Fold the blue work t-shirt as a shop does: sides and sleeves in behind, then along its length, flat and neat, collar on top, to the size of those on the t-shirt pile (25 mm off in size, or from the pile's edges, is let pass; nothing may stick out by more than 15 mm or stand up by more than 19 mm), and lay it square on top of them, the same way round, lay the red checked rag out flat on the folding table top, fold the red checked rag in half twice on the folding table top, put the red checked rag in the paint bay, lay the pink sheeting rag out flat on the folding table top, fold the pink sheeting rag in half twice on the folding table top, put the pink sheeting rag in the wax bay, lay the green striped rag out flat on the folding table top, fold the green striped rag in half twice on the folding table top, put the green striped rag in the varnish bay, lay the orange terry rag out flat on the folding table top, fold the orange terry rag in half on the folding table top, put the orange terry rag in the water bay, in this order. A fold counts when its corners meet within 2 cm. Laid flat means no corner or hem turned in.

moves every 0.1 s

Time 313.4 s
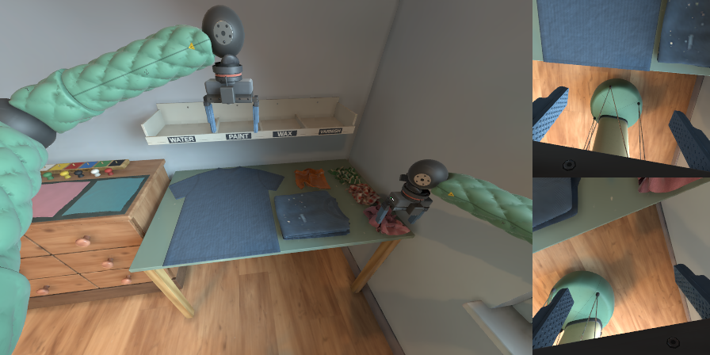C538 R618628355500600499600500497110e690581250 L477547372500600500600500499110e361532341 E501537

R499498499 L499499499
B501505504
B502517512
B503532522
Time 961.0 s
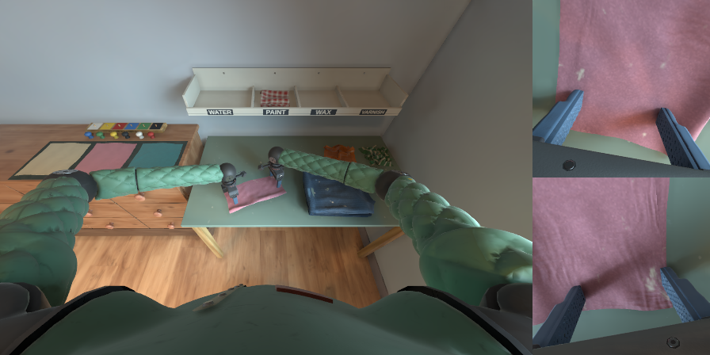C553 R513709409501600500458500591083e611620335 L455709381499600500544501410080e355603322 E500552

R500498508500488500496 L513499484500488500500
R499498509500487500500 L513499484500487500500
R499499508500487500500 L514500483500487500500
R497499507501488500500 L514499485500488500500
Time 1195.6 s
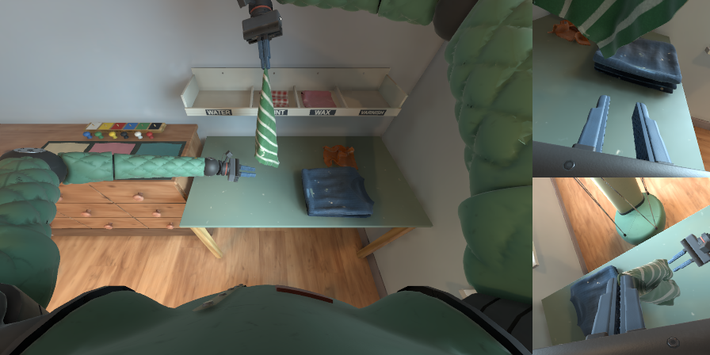C553 R500553405511581443406527521002e596508359 L486668392594532510510499401026e347584324 E500552

hold
hold
hold
hold
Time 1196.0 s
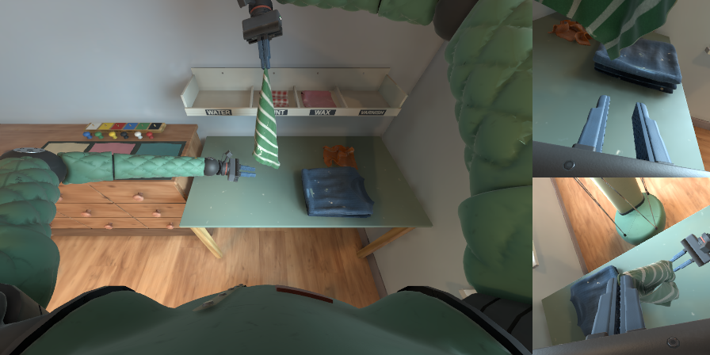C553 R500553405511581442406527521002e596508359 L486668392594532510510499401026e347584324 E500552

hold
hold
hold
hold
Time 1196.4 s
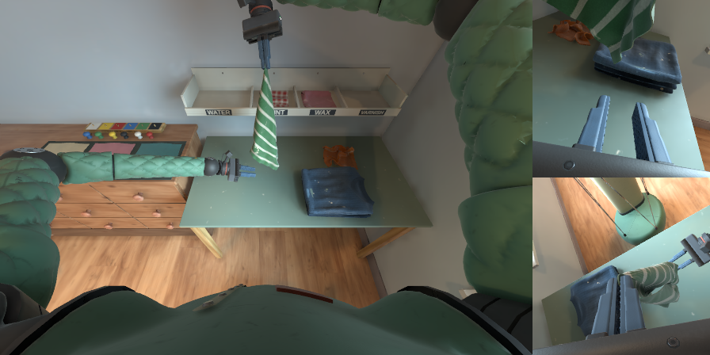C553 R500553405511581442406527521002e596508359 L486668392594532510510499401026e347584324 E500552

hold
hold
hold
hold
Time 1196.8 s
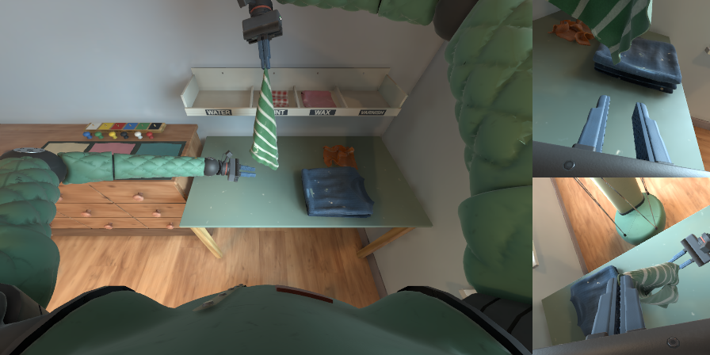C553 R500553405511581442406527521002e596508359 L486668392594532510510499401026e347584324 E500552

hold
hold
hold
hold
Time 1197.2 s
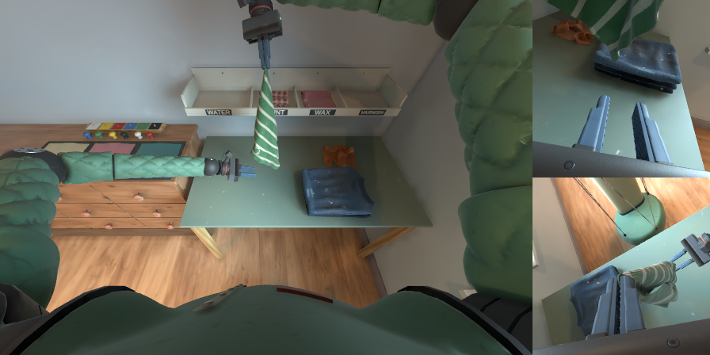C553 R500553405511581442406527521002e596508359 L486668392594532510510499401026e347584324 E500552

hold
hold
hold
hold
